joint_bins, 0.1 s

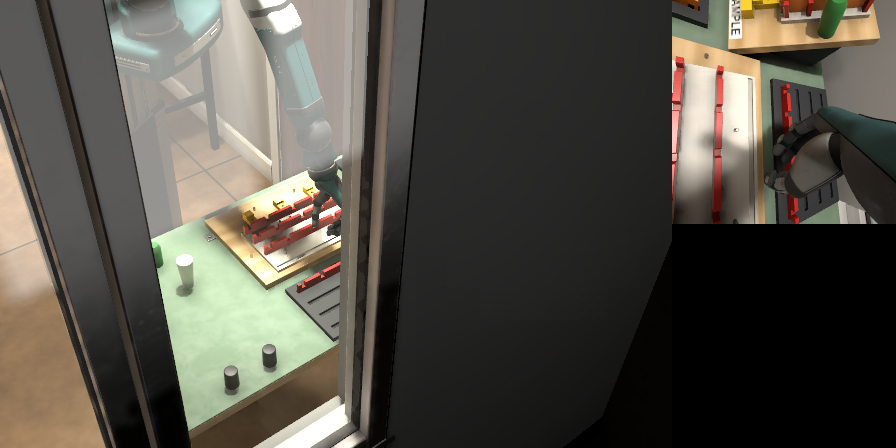R joints 16 62 95 5 -33, 560 -147 79, -33 -25 -91, 90 20 -38, 21, tips 15 28 124, 24 65 125, 6 65 125. Torso joints 838. Base. Camera 1104 -1374 1257, -29 69 -66, 92 39 1

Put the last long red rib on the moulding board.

130 128 131 113 151 56 128 128 128 128 128 128 128 128 128 128 128 128 128
